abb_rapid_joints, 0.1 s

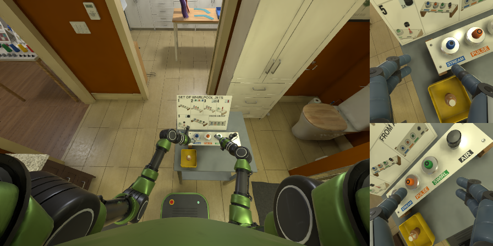R joints 16 -18 107 57 -53 80, 489 -245 173, 54 -3 -84, -53 -79 -31, 85, tips 0 -52 145, 12 50 147, -12 50 147. L joints -20 -1 94 41 -71 62, 524 -9 167, 55 -18 -82, -45 -89 -11, 69, tips 0 44 146, 12 -43 147, -12 -43 147. Torso joints 833. Base. Camera 102 0 1005, 54 1 -84, 1 -100 0
T_ROB_R: MoveAbsJ [16.4,-18.0,106.6,57.5,-53.4,80.1], vmax, fine, tool0;
T_ROB_R: g_MoveTo 84.8;
T_ROB_R: Set_thumb [0.0,-51.6,145.2];
T_ROB_R: Set_index [11.5,50.1,146.5];
T_ROB_R: Set_middle [-11.5,50.4,147.0];
T_ROB_L: MoveAbsJ [-19.7,-1.2,93.8,41.4,-70.7,61.6], vmax, fine, tool0;
T_ROB_L: g_MoveTo 69.5;
T_ROB_L: Set_thumb [0.0,44.0,145.7];
T_ROB_L: Set_index [11.5,-42.5,146.5];
T_ROB_L: Set_middle [-11.5,-42.7,146.8];
Set_torso [832.8];
Set_base [0.0,0.0,0.0];

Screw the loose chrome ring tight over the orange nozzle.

Stop;
